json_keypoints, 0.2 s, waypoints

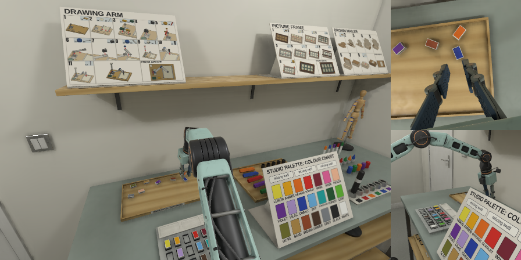R 757 -97 81, 29 4 -96, 16 -99 1, 29. Base. Camera 8 105 666, 87 -30 -39, -33 -95 0
{"arm": {"points": [723.0, -102.1, 196.0, 753.3, -73.0, 81.0, 761.1, -121.4, 81.3]}, "base": [0.0, 0.0, 0.000]}

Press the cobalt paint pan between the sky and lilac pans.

{"arm": {"points": [750.7, -108.8, 179.2, 778.2, -76.8, 64.3, 791.1, -124.1, 64.6]}}
